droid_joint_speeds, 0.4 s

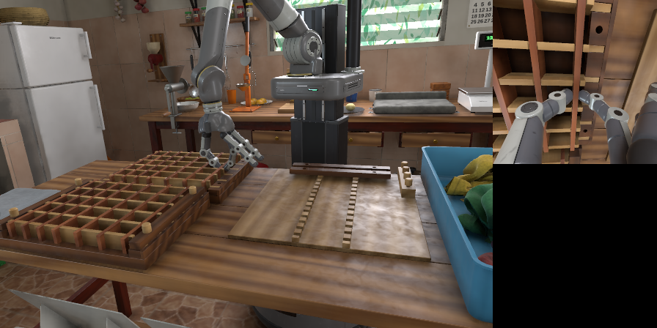R joints 23 39 12 120 -15 28 -119, 498 -81 69, -2 7 -100, -27 96 8, 7, tips 0 -15 176, 30 124 158, 0 15 178, -30 122 159. Torso joints 830. Base. Camera 1355 626 418, -78 -55 -30, -56 82 -6

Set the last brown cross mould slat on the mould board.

[0.00, -0.01, 0.00, 0.00, 0.00, 0.00, 0.00, 0.91, 0.000, -0.004, 0.001, 0.000, 0.000, 0.000, 0.000, 0.007, 0.001, 0.000, 0.000, 0.000, 0.000, 0.000, 0.000, 0.000]
